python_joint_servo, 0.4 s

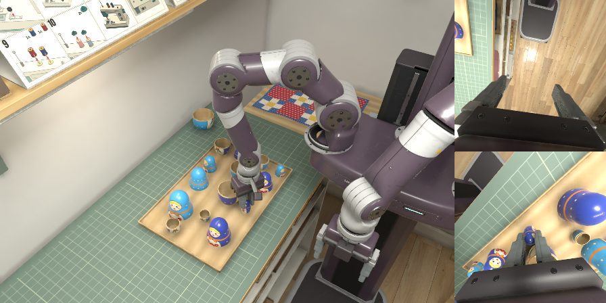R joints 60 45 42 114 0 -20 60, 165 -375 81, 0 0 -100, 86 -51 0, 22. L joints -37 24 13 111 0 32 37, 349 -29 299, 0 0 -100, 0 100 0, 94. Torso joints 880. Base. Camera 861 0 1071, -60 -39 -69, -55 84 0
right.servo_j([1.055, 0.777, 0.733, 1.982, 0.006, -0.351, 1.040])
right.gripper.move(0.022)
left.servo_j([-0.643, 0.420, 0.222, 1.942, 0.000, 0.557, 0.643])
left.gripper.move(0.094)
torso.move(0.880)
base.move(0.000, 0.000, 0.000)

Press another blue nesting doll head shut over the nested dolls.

right.servo_j([1.026, 0.740, 0.596, 1.914, 0.030, -0.108, 0.937])
right.gripper.move(0.016)
left.servo_j([-0.644, 0.424, 0.223, 1.940, 0.000, 0.556, 0.644])
